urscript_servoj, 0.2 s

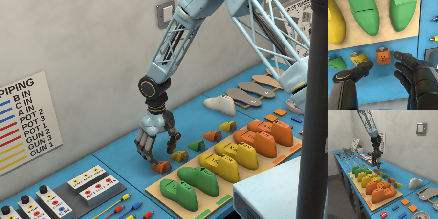R joints -8 46 14 106 -16 29 -61, 673 212 70, 0 3 -100, -4 100 3, 58, tips 0 -39 176, 30 35 178, 0 43 179, -30 44 178. Torso joints 530. Camera -557 700 1067, 78 -33 -53, -44 -89 -9
servoj([-0.1353, 0.8087, 0.2382, 1.8457, -0.2877, 0.5092, -1.0560])
rq_move(157)
set_thumb([0.000, -0.039, 0.176])
set_index([0.030, 0.035, 0.178])
set_middle([0.000, 0.043, 0.179])
set_ring([-0.030, 0.044, 0.178])
set_torso([0.530])

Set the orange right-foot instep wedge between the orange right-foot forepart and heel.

servoj([-0.1368, 0.8109, 0.2361, 1.8480, -0.2889, 0.5035, -1.0544])
set_middle([0.000, 0.043, 0.178])
